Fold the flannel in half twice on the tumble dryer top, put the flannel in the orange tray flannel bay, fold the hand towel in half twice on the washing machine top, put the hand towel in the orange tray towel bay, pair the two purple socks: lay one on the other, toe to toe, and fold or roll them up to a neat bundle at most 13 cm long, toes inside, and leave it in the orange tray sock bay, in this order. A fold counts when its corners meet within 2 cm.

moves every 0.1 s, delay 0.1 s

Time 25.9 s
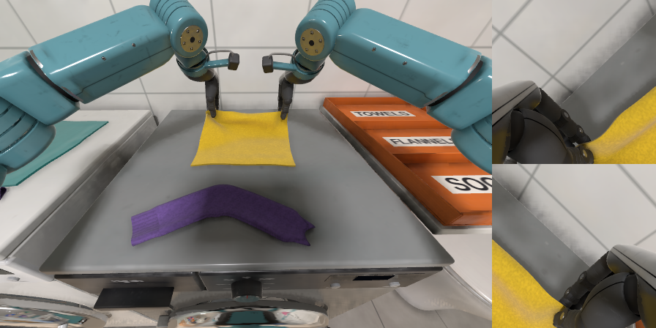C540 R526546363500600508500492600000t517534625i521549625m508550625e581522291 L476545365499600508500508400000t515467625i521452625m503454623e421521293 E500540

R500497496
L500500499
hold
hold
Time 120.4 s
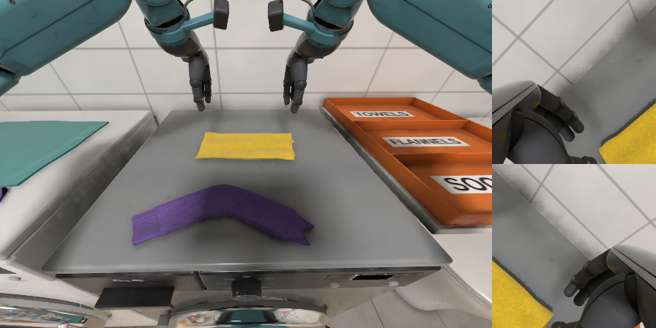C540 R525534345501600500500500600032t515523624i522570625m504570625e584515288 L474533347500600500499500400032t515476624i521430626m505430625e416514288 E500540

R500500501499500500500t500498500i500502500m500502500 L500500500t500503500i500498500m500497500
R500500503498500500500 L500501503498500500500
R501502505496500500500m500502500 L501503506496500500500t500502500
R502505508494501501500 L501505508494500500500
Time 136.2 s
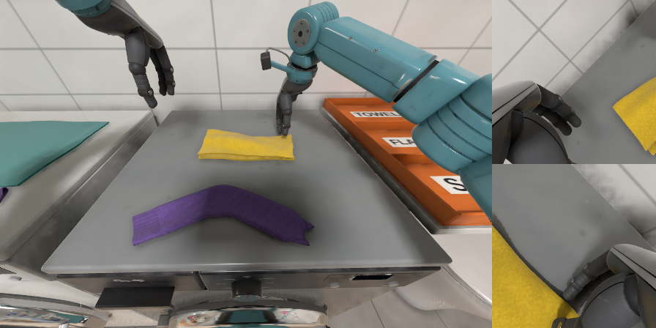C540 R526558355500593463500537593024t515527624i521567626m504567625e568524295 L456525333500600501495501400052t515486624i521420626m504420625e398513280 E500540

R500507501 L497499500
hold
hold
hold
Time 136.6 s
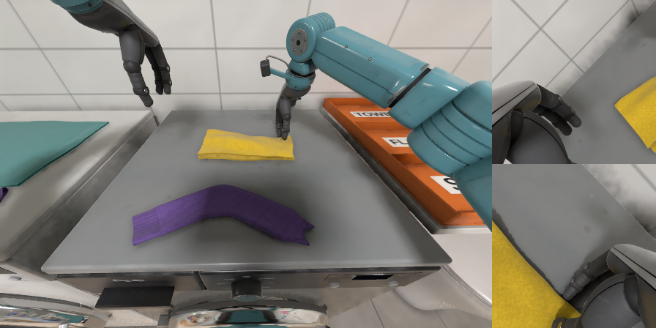C540 R526559355500593462499538593024t515527624i521567626m504567625e568525295 L456524333500600500495500400052t515486624i521420626m504420625e398513279 E500540

R501501499t500503500i500497500m500498500
R501501496t500505500i500495500m500495500
R500501495i500494500
R500501496t500504500i500494500m500495500
R500501498t500504500i500494500m500495500
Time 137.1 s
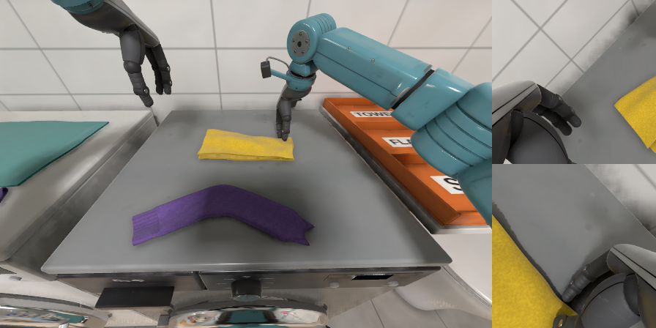C540 R526560353500593462500538593015t515532624i521562626m504563625e571525295 L456524333500600500495500400052t515486624i521420626m504420625e398513279 E500540

Rt500504500i500494500m500495500
Rt500504500i500494500m500495500
Rt500505500i500493500m500495500
Rt500505500i500493499m500495500
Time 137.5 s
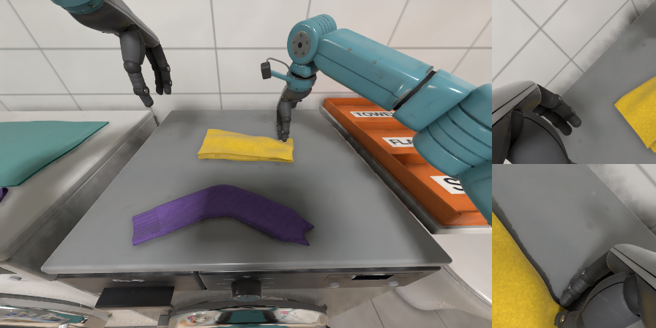C540 R526560353500593462500538593005t516536625i521555626m504557625e571525294 L456524333500600500495500400052t515486624i521420626m504420625e398513279 E500540

Rt499505500i500492498m500495500
Rt500506500m500495500
Rt500507500m500494500
Rt500507499m500494499
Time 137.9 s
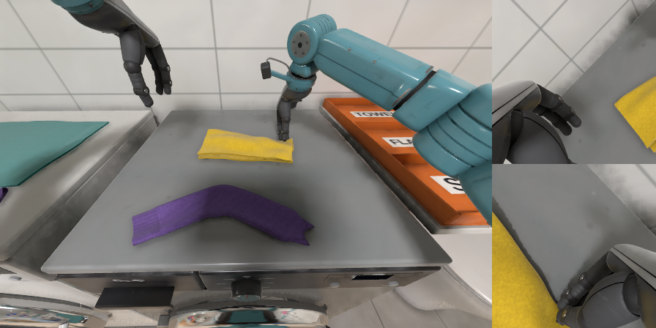C540 R526560353500593462500538593000t515539625i521550625m504551626e571525295 L456524333500600500495500400052t515486624i521420626m504420625e398513279 E500540

Ri500499500m500499500
Rt502516494i499490496m501496497
Rt503528487i498481491m501492495
Rt505535481i497476487m501489493
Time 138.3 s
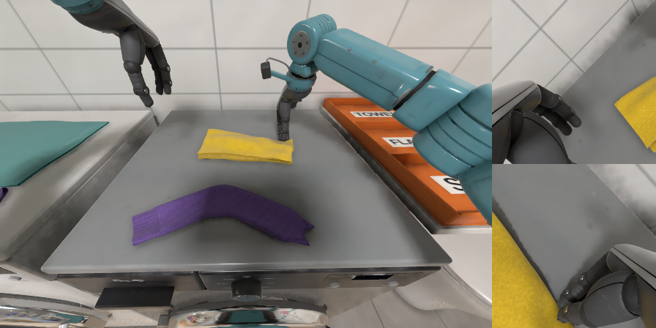C540 R526560353500593462499538593000t514543625i522550625m504548625e571525295 L456524333500600500495500400052t515486624i521420626m504420625e398513279 E500540

Ri497477488
R500499500t506532483 L501501500t500497500i500503500m500503500
R500494501501501500500 L504501501t500495500i500505500m500505500
R500487503502500500500 L508501503499500500500i500505500m500505500
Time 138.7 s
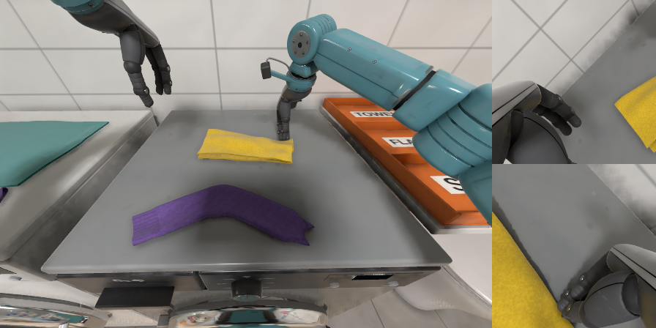C540 R526560353500593462500538593000t513547623i521549625m503547624e571525294 L456524333500600500495500400049t515485624i521421626m504421625e399513279 E500540

R500482505503498500500 L514501504t500496500i500506500m500505500
R501480507504495500500 L520503505499500500500t500496500m500505500
R504482507505491501500 L524504506499500501500t500496500
R508486505505488501500 L527504507t500494499i500505499m500502499
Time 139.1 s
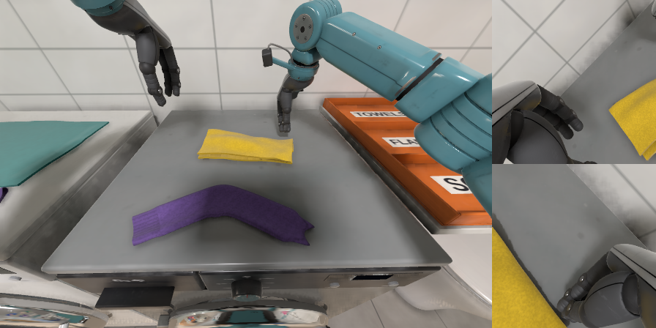C540 R526552356502594467495533594000t513547623i521548625m503547624e569521294 L463525335500600499495499400038t515480624i521428626m504427625e405512283 E500540

R513488504505486501500t503497501i500502500m501503501 L529505507499500500500t500499500i500501500m500501500
R516489503504485502500 L528506507
R518491502504485502500t502500499i500499499m501502500 L527506507499500500500t500501500i500498500
R520493502505486502500t503518492i498487494m501495497 L527506507499500500500e522497507
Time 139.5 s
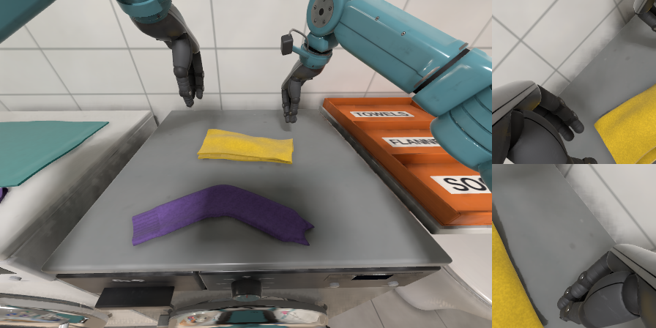C540 R532547357505596474475526593000t514543624i522552626m504550625e575521293 L475527338499600497495497400034t515478624i521429626m504429625e415511287 E500540

R522493502505486501500t504528486i497480491m501491495 L527507507499500500500
R522494502504486501500t505532483i497477488m500490494 L527506508499500500500
R521494500504486502500i498478489 L528506507499501500500
R521496499504485502500t505524488i497482491m500492496 L528508507498502500500
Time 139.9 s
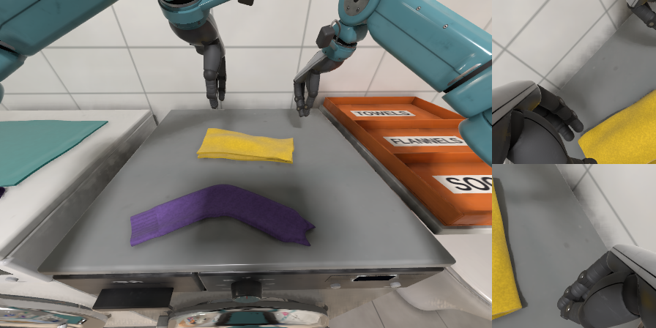C540 R541543358508598482455519587000t513548623i522549625m503549624e584522290 L486529340499600495495495400034t515478624i521429625m504429625e426510289 E500540

R520497499504485502500t505514494i498489495m503495498 L527510507
R518497500504486502500 L527510508499502500500
R517497499503486502500e511500495 L526510508499502500500
R517497500502485502500 L526511508498502500500
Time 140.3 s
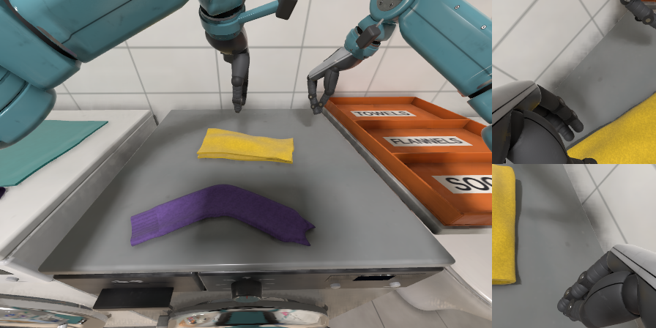C540 R549542358508599490437512577000t513549622i521549625m504550625e590524288 L498533343499600492492492401034t515478624i521429625m504429625e438511291 E500540

R516496500502485503500 L525511507498502500500
R517497501501485503500 L525512507499502500500
R518498501501485503500 L524513508499502500500e525500497
R518498501502485503500 L524513509499502500500
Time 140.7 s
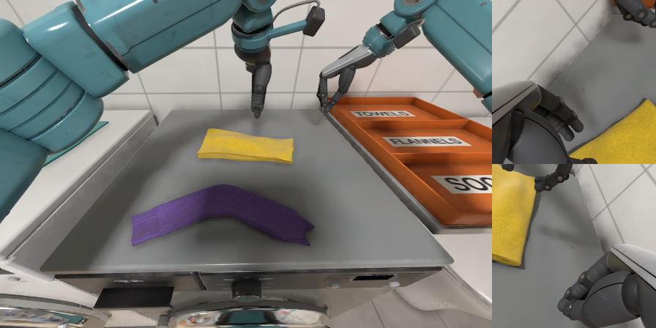C540 R556541359505600494421508561000t513549622i521549625m504550625e590523288 L509539346498599489489489401034t515478624i521429625m504429625e449513291 E500540

R518498500502485502500 L524513508499502499500
R517499500502486502500 L525515507499502500500
R515499500502487502500 L522514506499502500500
R514499500502488502500 L520511505499502500500
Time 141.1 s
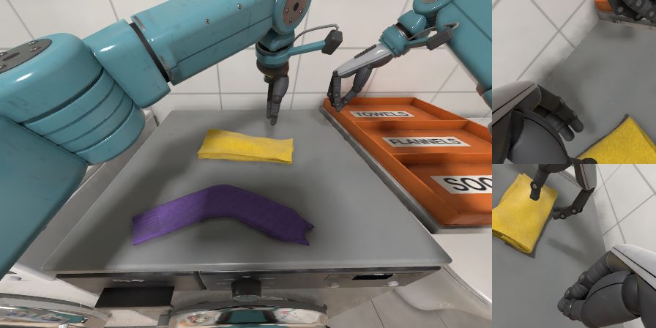C540 R564541359502600498410503543000t513549622i521549625m504550625e586521289 L519545350497599487486487402034t515478624i521429625m504429625e463516289 E500540

R511499501501491501500 L514509504
R507499500501494500500e472483504 L509507502500501500500
R503499498500497500500e484491502 L504503501
Le502498498
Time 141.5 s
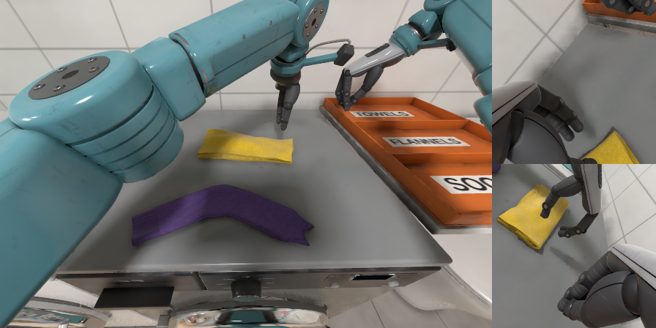C540 R568540359500600500405500532000t513549622i521549625m504550625e577515290 L524548351497599486484486402034t515478624i521429625m504429625e470517286 E500540

R501500500
hold
L500501500
hold
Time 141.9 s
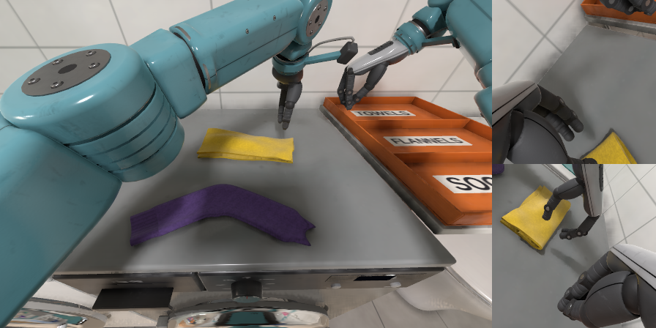C540 R568539358500600500405500531000t513549622i521549625m504550625e577514290 L524547350497599486484486402034t515478624i521429625m504429625e470516286 E500540

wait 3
R500500500
hold
L500507501499501500500
L500517501499502500500
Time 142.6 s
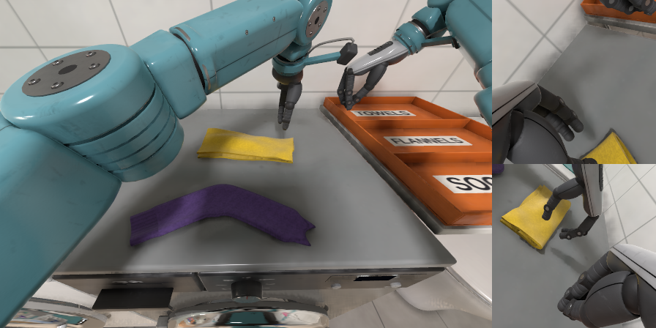C540 R568539358500600500405500532000t513549622i521549625m504550625e577514290 L524548350497599486484486402034t515478624i521429625m504429625e469516286 E500540

L500524502499502500500
L501525502499502500500
L501518502
L501508501500501500500
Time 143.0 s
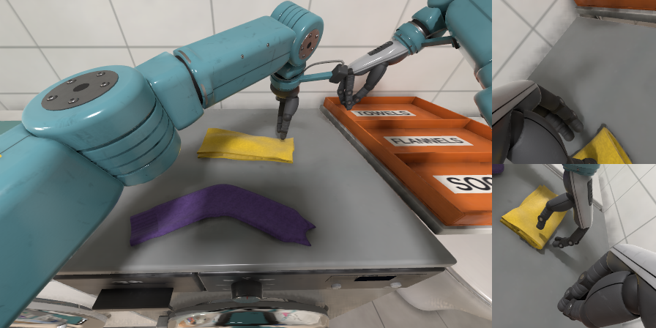C540 R568539358500600500405500532000t513549622i521549625m504550625e577514290 L525557351497599484481484403034t515478624i521429625m504429625e467521289 E500540

hold
hold
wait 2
L500501499
L500502499
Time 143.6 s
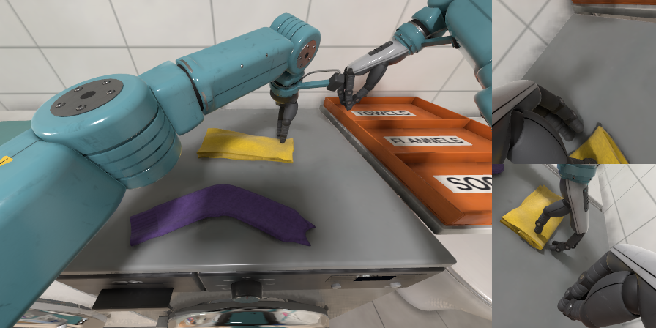C540 R568539358500600500405500532000t513549622i521549625m504550625e577514290 L525558351497599485481484403034t515478624i521429625m504429625e466522289 E500540

L499503500
L500503500
L500503500
L500503500t499500501
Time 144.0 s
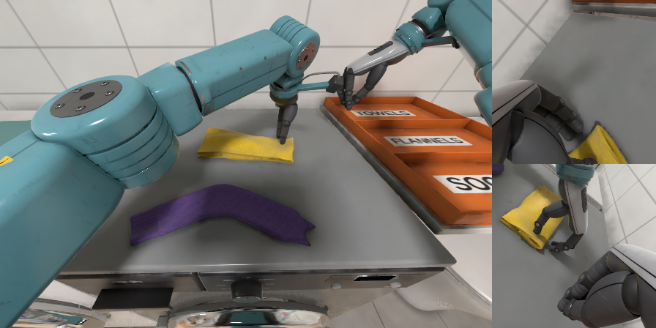C540 R568539358500600500405500532000t513549622i521549625m504550625e577514290 L525559351497599485481484403034t515478624i521429625m504429625e466522290 E500540

L500503500
hold
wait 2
Lt500495500i500503500m500504500
Lt500493500i500504500m500505500
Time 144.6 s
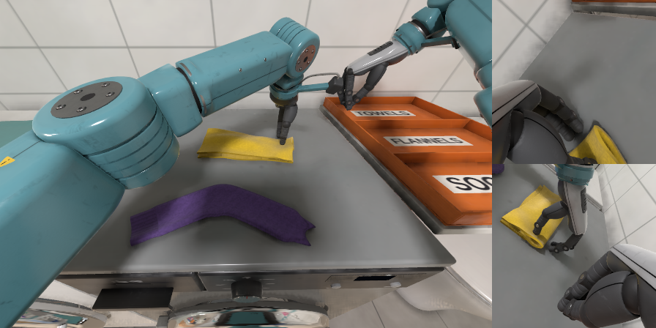C540 R568539358500600500405500532000t513549622i521549625m504550625e577514290 L525559351497599485481484403033t515477625i521429625m504430625e466522290 E500540

Li500504500m500505500
Lt500492499i500505500m500505500
Lt500498499i500504500m500505500
Li500505500m500505500
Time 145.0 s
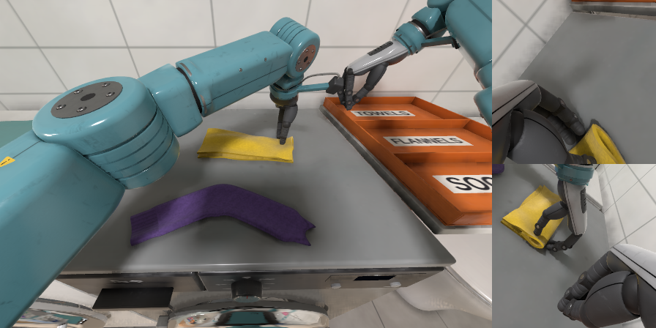C540 R568539358500600500405500532000t513549622i521549625m504550625e577514290 L525559351497599484481484403023t515474625i521435625m504436625e466522290 E500540

Li500505500m500505500
Li500505500m500505500
Li500505500m500506500
Li500505500m500506500
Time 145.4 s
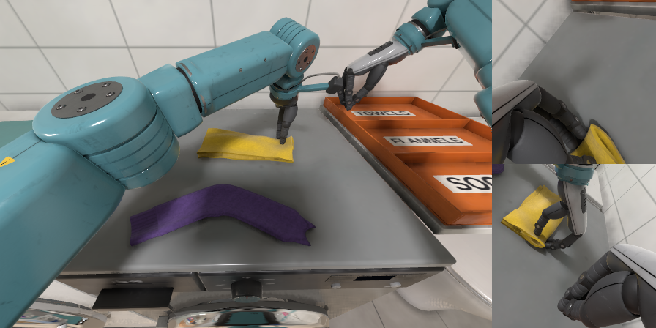C540 R568539358500600500405500532000t513549622i521549625m504550625e577514290 L525559351497599484481484403019t515475625i521440626m504442626e466522290 E500540

Li500505500m500506500
Li500506500m500507499
L500503500i500506500m500507499
Li500507500m500508499
